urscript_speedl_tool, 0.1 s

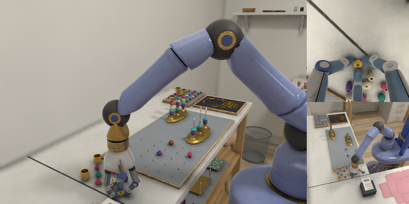R -99 496 610, 0 100 0, -95 0 30, 21, tips 0 -18 146, 16 9 146, -17 10 146. Base. Camera 1330, 0 33 94, 100 0 0

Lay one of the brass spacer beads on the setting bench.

speedl(in_tool([0.000, 0.000, 0.000, 0.00, 0.00, 0.00]), a=5)
rq_move(208)
set_thumb([0.000, 0.000, 0.000])
set_index([0.000, 0.000, 0.000])
set_middle([0.000, 0.000, 0.000])
set_base([0.000, 0.000, 0.00])
